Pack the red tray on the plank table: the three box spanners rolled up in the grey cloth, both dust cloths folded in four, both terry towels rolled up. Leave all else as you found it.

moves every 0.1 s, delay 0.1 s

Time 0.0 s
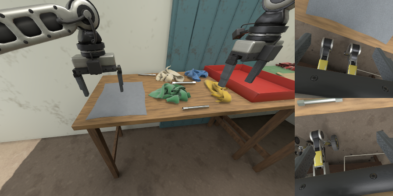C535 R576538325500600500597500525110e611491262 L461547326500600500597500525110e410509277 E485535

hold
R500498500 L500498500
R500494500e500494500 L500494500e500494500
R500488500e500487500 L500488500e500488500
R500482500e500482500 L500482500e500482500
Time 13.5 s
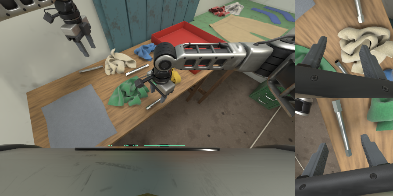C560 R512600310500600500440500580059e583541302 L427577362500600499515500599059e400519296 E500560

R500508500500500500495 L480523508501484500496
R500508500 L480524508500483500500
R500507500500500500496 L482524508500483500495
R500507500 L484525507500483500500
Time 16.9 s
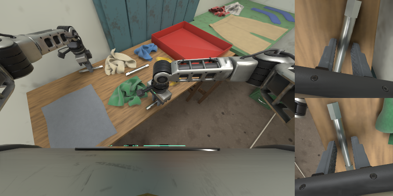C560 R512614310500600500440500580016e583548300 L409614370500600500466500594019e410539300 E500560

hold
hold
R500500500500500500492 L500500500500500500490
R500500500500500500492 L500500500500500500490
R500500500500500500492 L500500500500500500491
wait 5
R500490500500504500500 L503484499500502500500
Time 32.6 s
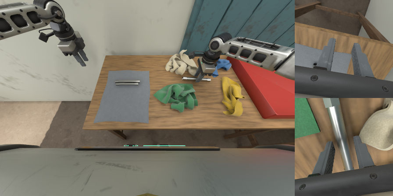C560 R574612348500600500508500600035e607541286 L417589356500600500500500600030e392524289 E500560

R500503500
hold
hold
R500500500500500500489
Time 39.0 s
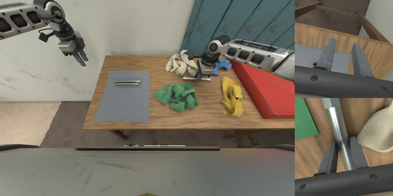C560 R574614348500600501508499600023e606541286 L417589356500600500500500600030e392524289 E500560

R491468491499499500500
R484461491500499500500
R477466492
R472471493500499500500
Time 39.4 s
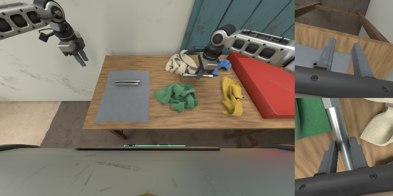C560 R569602345500600500507500600023e608538285 L417589356500600500500500600030e392524289 E500560

R467475494
R464479495
R462482496499499500500e484492516
R460486496
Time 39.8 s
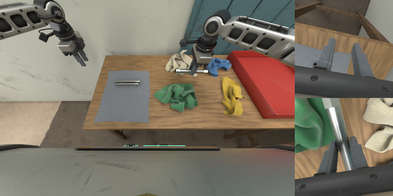C560 R554592342500600500506500600023e605535289 L417589356500600500500500600030e392524289 E500560

R460488497500499500500
R459491498500499501500
R459493498500499501500
R458494498
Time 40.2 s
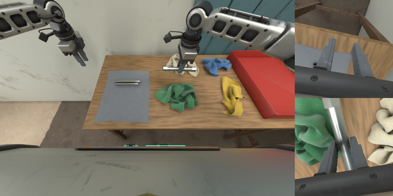C560 R537587341500600500504500600023e596533297 L417588356500600500500500600030e391524289 E500560

R458495499500499500500
R458497499
R459499499500499500500e468498513
R459501499e468497511
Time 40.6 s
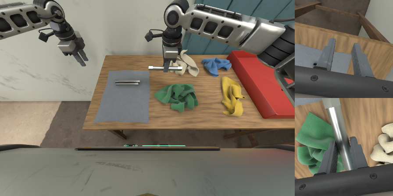C560 R519586341500600499503501600023e583533303 L417589356500600500500500600030e392524289 E500560

R458502500501499501500
R458504500
R458506500500499500500
R459507500500499500500
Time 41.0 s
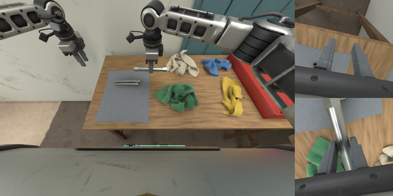C560 R502587341500600500502500600023e568533308 L417589356500600500500500600030e392524289 E500560

R460509500
R461512500500499500500
R461515500500498500500
R463519500
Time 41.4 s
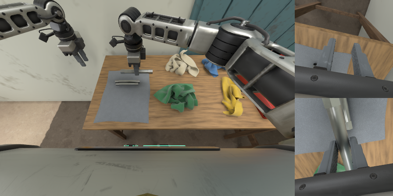C560 R484592341500600499501501600023e551536309 L417589356500600500500500600030e391524289 E500560

R466523501
R474529501
R482531500
R491521500
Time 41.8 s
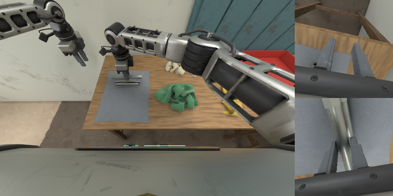C560 R472603341500600499500501600023e534540305 L417589356500600500500500600030e392524289 E500560

R497508500
hold
hold
hold
hold
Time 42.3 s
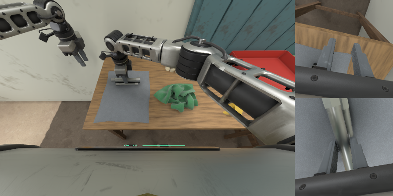C560 R470607341500600500500500600023e531542303 L417589356500600500500500600030e392524289 E500560

R501500501
R501502501
R500503501
R499504500
R500504500
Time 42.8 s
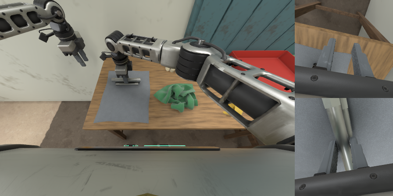C560 R470607341500600499500501600023e531543303 L417589356500600500500500600030e392524289 E500560

R500504500
hold
R500501500
R500500500
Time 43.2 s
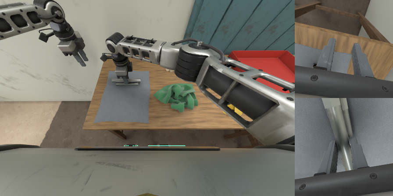C560 R470609341500600499500501600023e530544303 L417589356500600500500500600030e392524289 E500560

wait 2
R500500500500500500507
R500501499500500500514
R500501499500500500505
hold
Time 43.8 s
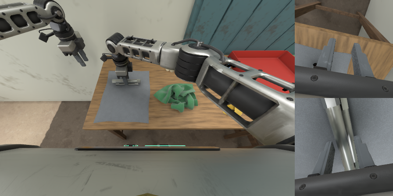C560 R470609341500600499500501600035e530544303 L417589356500600500500500600030e392524289 E500560

hold
R500500500500500500506
hold
hold
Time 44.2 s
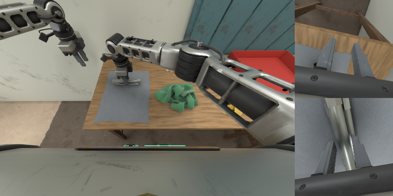C560 R470609341500600499500501600034e530544303 L417589356500600500500500600030e392524289 E500560

hold
hold
hold
R502488502e504490504 L509503502
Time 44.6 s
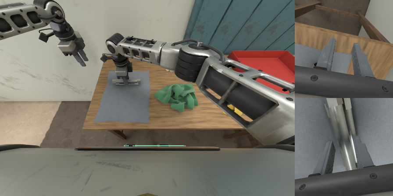C560 R470609341500600499500501600034e530544303 L417589356500600500500500600030e392524289 E500560

R505476504500500501503 L518505505
R509472508500500504500 L522507506
R512476511500500505494 L521508506
R516481515500500506500 L521509506
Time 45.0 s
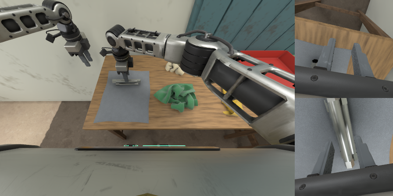C560 R472602343497600500500500600037e535539305 L423591357500600500500500600030e395525292 E500560

R519486517500500506497 L520510506500499500503
R521492519500500506500 L520511506e513503509
R521497519500500506500 L520512506501500500496e513501509
R522502519500500505500 L519512506e514504510
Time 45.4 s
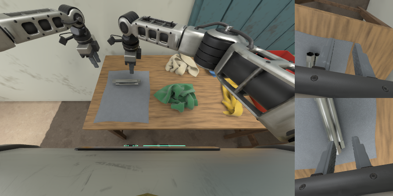C560 R480595350489599500500500600029e544538308 L432595360500600500499500600033e400527296 E500560

R522506519500500504500 L518513505
R521512518500500503503 L516516504
R519517516 L515518504
R516521513500500500496 L513519504
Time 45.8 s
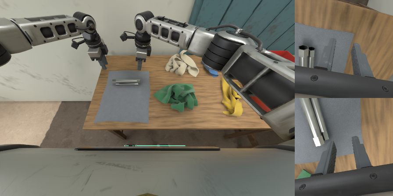C560 R489598358483598500500500600032e551540308 L439601362500600500499500600029e406530300 E500560

R513524511 L510520503
R509528508 L507521502
R505528505 L504521501
R502518502 L502513500
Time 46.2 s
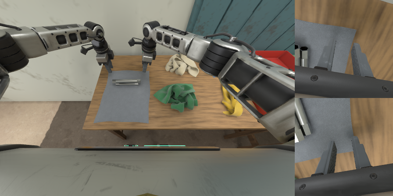C560 R495608362482598500500500600028e549544307 L444609363500600500499500600029e411534302 E500560

hold
L501500500
hold
hold
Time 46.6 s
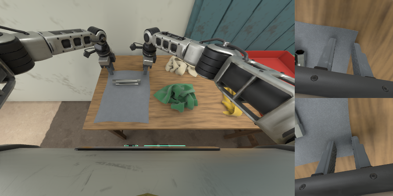C560 R495613363482598500500500600028e547546306 L444613363500600501499499600029e412536302 E500560

hold
R501503498 L500502498
R501505496 L500505497499500500500
R501505497
hold
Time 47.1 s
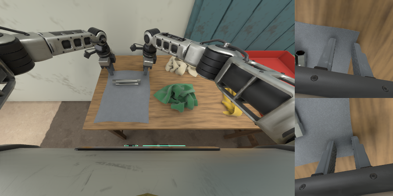C560 R496614362483598500500500600028e549547306 L444614363500600500499500600029e412537302 E500560

R500500500
hold
hold
R500501500 L500502500
L500503500
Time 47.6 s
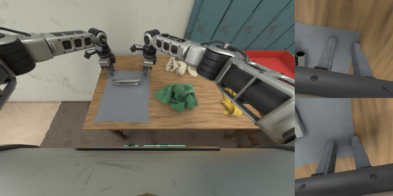C560 R496614362483598500500500600028e549547306 L444614363500600500499500600029e412537302 E500560

L500504500
R500501500 L500504500500500500497
hold
R499502501
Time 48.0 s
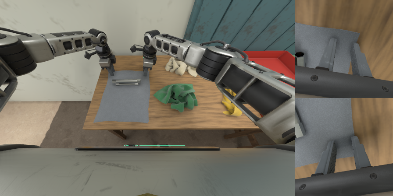C560 R496614362482598500500500600028e549547306 L444615363500600500499500600026e413537302 E500560

L500505499
hold
hold
R500502500500500500492 L500504499499500500496
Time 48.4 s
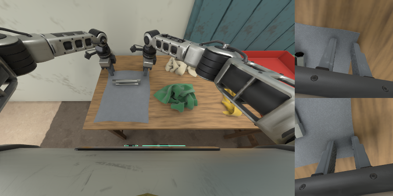C560 R495614362483598500500500600028e548547306 L444615363500600500499500600026e413537302 E500560

R500502499 L500504498
R500502498500500500497 L499504497500500500494
R500503497 L499504496
R500502497500500500495 L499504496499501500496
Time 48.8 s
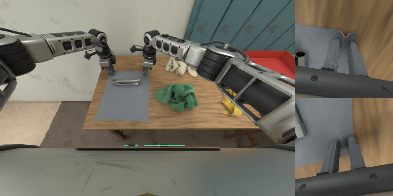C560 R495614362482598500500500600017e549547306 L445615362500600501499499600017e412537302 E500560

R500503497 L499505496
R500503497499500500496 L499505497499500500496
R500503497 L499505496
R500503497500500500497 L499505496500500500497
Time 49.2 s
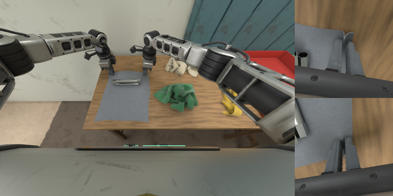C560 R495614361482598500500500600007e550548306 L445615362500600500500500600009e411537302 E500560

R500504497 L499505495
R501504497 L498505496
R501504496499500499500 L498505496
hold
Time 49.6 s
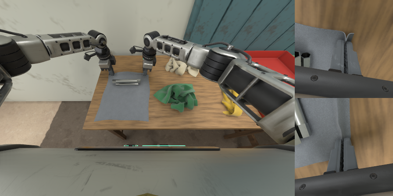C560 R495614360482598501500499600002e552548306 L445615360500600501500499600003e410537301 E500560

L498505497
hold
hold
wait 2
R502499498 L498498497498500501500
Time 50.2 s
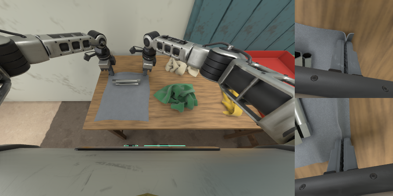C560 R495614359482598501500499600002e552548306 L445615360500600501500499600003e409537301 E500560

R502492498499500499500 L497492496
R502484497499500498500 L498484496
R501479495 L499479495500499500500
R501480493500500498500 L500480493
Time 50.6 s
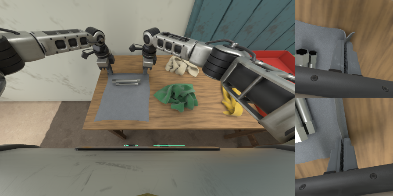C560 R495610358484599500499500600002e553547306 L444610358500600499500501600003e408535300 E500560

R501484491500500497500 L500483490
R500486489502500497500 L500486488502500500500
R500488488504501497500 L499488487504500500500
R501491486507501498500 L499490486506500500500
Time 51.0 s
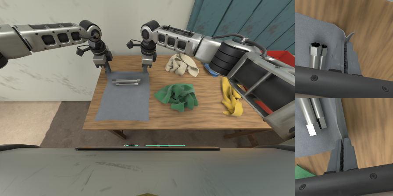C560 R496603354487599502500498600002e557544307 L444603354500600502499498600003e403531298 E500560

R501493484508500498500 L500493485508500500500
R500495484509500498500 L500495484510500501500
R500497485511501497500 L499497485511500501500
R500499486512501497500 L500500486511500500500
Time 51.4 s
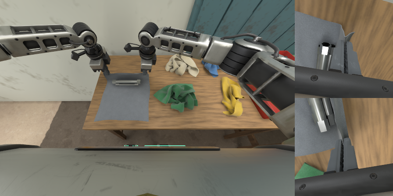C560 R496600347490598515500485599002e564543306 L444600347499599514499486599003e395528292 E500560

R501500487512501498500e508497500 L500501487512500500500
R500502488512501498500 L500503487512500500500
R500503489512501498500 L500504488512500500500
R500505489512500498500 L500504490513500500500
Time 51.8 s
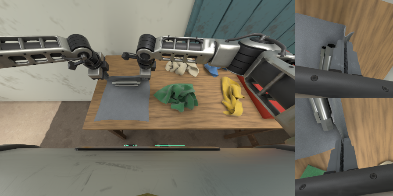C560 R496600342494594533501467595002e568542306 L444601342500595532499468595003e388528285 E500560

R501505491513500497500 L500505491513500500500
R501506493513501497500 L500506492512500500500
R500506493512501498500 L499506493513500500500
R500506493512501498500 L499506494513500501500
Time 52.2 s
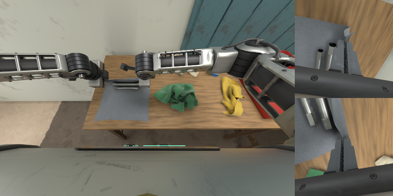C560 R496602338498587550500450587002e569544306 L444603338500587549499451587003e384531280 E500560

R500506494512501498500 L500505494512500501500
R500504497508501498500 L500503497507500500500
hold
L500500500
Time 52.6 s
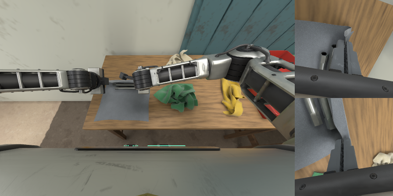C560 R496604336500579561500439579002e567547305 L444604336500580560499440580003e382535276 E500560

hold
R500500499 L500501499
R500502495498499501500 L500502495
R500504491497499501500 L500504491498500500500
R500505489 L500505489e500500499
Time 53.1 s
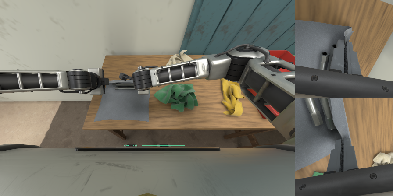C560 R496605335500580560500440580002e567547305 L444605335500580560499440580003e382535276 E500560

R500506488499500500500 L500506488e499499499
R500506488 L500505488
R500505489 L500505489
R500505490 L500505490
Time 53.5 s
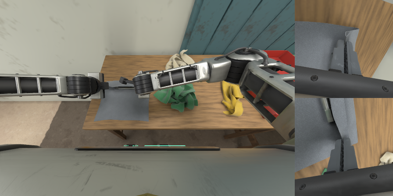C560 R496607331499581559500441581002e567549304 L444607330500581559499441581003e382535275 E500560

R500505490e498501500 L500505491
R500504491 L500504492
R500503493 L500504493
L500502495
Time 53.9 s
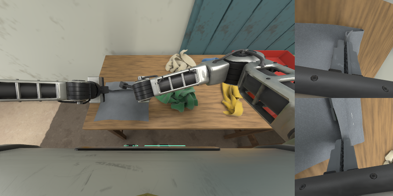C560 R496608327499581559500441581002e566550304 L444608327500581559499441581003e381537274 E500560

hold
hold
hold
hold
hold
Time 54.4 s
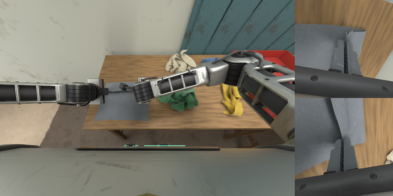C560 R496609326499581559500441581002e566550304 L444609325500581559499441581003e381537273 E500560

hold
hold
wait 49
R500500500499500500507 L500500500500500501507
R501500500499500499515 L499500501499500501515
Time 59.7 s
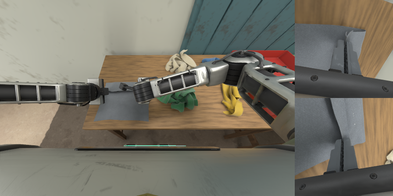C560 R496609326499581559500441581002e566550304 L444609325500581559499441581003e381537274 E500560

R501500500
R500500499499501500509 L500500501499500500508
L500500500
R500500499499500500500 L500499499499500500500
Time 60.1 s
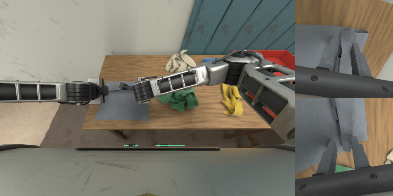C560 R496609326500582558500442582026e566550304 L444609325499582558500442582026e381537274 E500560

R500501495497500500500 L500500494496500500500
R500501489494500500500 L500501489494500500500
R500501486492500500500 L500501486492500500500
R500501486491500499500 L500501486491500500500
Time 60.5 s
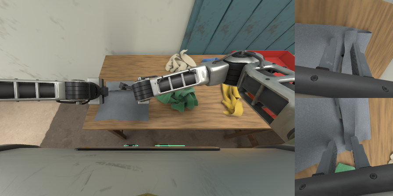C560 R496609323500584554500446584026e566550304 L444609323499584554500446584026e381536274 E500560

R500500485490500500500 L500499485490500499500
R500498483488500500500 L500498483488500499500
R501494478486500500500 L500494479486500500500
R500491474484500500500 L500491474484500500500
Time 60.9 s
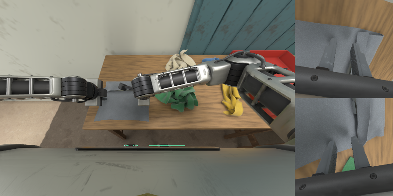C560 R496609317500591540500460591026e567551304 L444609316500591541500459591026e380534273 E500560

R499491469483500500500 L498491468483500500500
R498494466482500499500 L496494465482500500500
R498499465483500499500 L494499465483500500500e496494493
R498505466485500500500 L494505466485500500500e497496494
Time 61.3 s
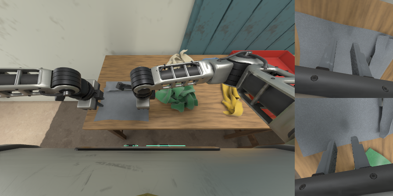C560 R496606306500598520500480598026e567552303 L444606306500598521500479598026e378531271 E500560

R498510471490500500500 L496510471489500500500
R499512478494500500500 L499512478493500500500
R500508488497500500500 L500508488
hold
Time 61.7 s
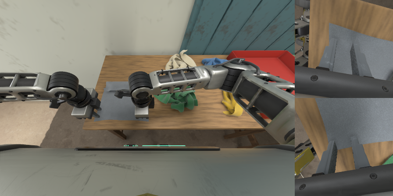C560 R495609292501600502500498600026e566556301 L442608292500600502500498600026e377531269 E500560

hold
hold
hold
R499491509501500500503 L502491509501500500504
R498482518502500500507 L505482519502500500507
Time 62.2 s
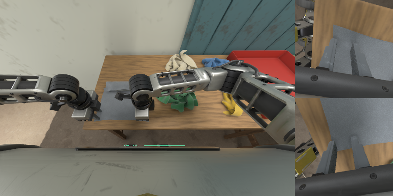C560 R495610291501600500500500600027e566557301 L442610291500600500500500600026e377531268 E500560

R498482526502500500500 L507482527503500500500
R498488530502500500503 L508488530503500500511
R497493533503500500500 L509493532502500500500
R497495533503500500504e498488505 L509496533502500500514
